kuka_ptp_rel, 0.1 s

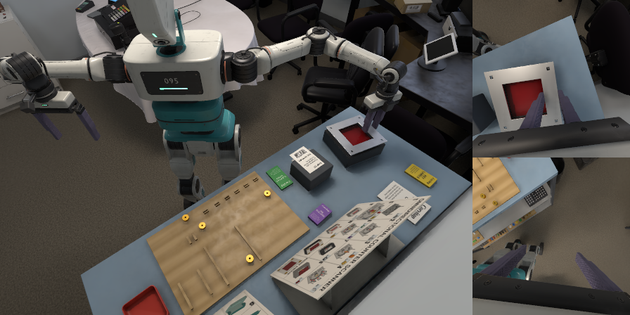R joints 124 68 -89 119 -62 112 -124, 330 -304 306, 0 0 -100, -1 -100 0, 128. L joints 89 125 -93 76 -89 87 -22, 72 744 98, 0 0 -100, -44 90 0, 35. Torso joints 398. Base. Camera 905 325 930, -62 -11 -78, -8 99 -7

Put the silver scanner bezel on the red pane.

L: PTP_REL {A1 0.09, A2 -0.13, A3 -0.38, A4 -0.24, A5 0.04, A6 -0.31, A7 -0.11}
L: GRIP(23.2)
